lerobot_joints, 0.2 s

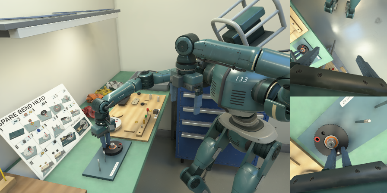R joints 84 26 -90 46 -92 84 -89, 624 -260 43, 0 0 -100, 94 33 1, 16. L joints 127 20 -98 88 -55 97 -112, 414 47 328, 0 0 -100, 0 100 0, 110. Torso joints 335. Base. Camera 853 519 662, -46 -78 -43, -85 52 -4
{"right_j1.pos": 84.2, "right_j2.pos": 25.7, "right_j3.pos": -90.3, "right_j4.pos": 45.9, "right_j5.pos": -91.6, "right_j6.pos": 84.1, "right_j7.pos": -88.9, "right_grip.pos": 15, "left_j1.pos": 127.4, "left_j2.pos": 19.9, "left_j3.pos": -97.5, "left_j4.pos": 88.3, "left_j5.pos": -55.1, "left_j6.pos": 96.7, "left_j7.pos": -111.8, "left_grip.pos": 100, "t1.pos": 334.8, "forward.pos": 0.0, "left.pos": 0.0, "turn_left.pos": 0.0}

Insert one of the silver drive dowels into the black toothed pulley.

{"right_j1.pos": 84.9, "right_j2.pos": 26.1, "right_j3.pos": -90.2, "right_j4.pos": 46.6, "right_j5.pos": -91.4, "right_j6.pos": 84.8, "right_j7.pos": -88.6, "right_grip.pos": 20, "left_j1.pos": 127.4, "left_j2.pos": 19.9, "left_j3.pos": -97.5, "left_j4.pos": 88.3, "left_j5.pos": -55.1, "left_j6.pos": 96.7, "left_j7.pos": -111.8, "left_grip.pos": 100, "t1.pos": 334.9, "forward.pos": 0.0, "left.pos": 0.0, "turn_left.pos": 0.0}
